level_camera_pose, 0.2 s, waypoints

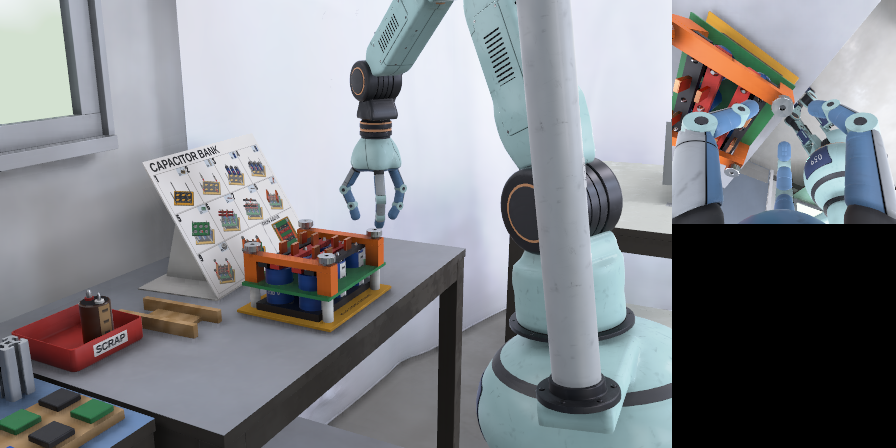R 68 333 1283, -1 100 0, 91 1 -42, 63, tips 0 -41 146, 34 20 147, -34 20 147. Base. Camera 493, -1 26 97, 100 2 0
R517583571499600500591501458063t500500500i500500500m500500500 B500500500

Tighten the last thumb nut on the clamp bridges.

R520574565499600500591500458096t500485500i515508500m485508500
